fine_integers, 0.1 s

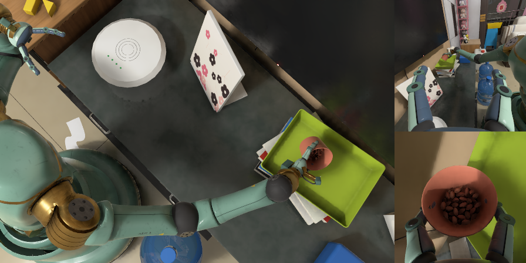R 653 -460 589, 87 -9 -48, -46 -48 -75, 67, tips 0 -40 97, 0 38 97. L 331 125 847, 21 -98 -7, -97 -20 -16, 83, tips 0 50 96, 0 -49 97. Camera 314 -349 1608, 15 15 -98, 71 -71 0
65259,-46007,58891,-20089,12580,-12668,6706,0,-3974,9709,0,3822,9714,33105,12543,84685,13538,-12814,14308,8320,0,4966,9636,0,-4936,9670

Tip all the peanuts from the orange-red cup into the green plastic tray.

65671,-46506,58784,-18349,13783,-12376,5254,0,-2074,9709,0,522,9315,33106,12546,84683,13528,-12816,14320,8320,0,4966,9636,0,-4936,9670
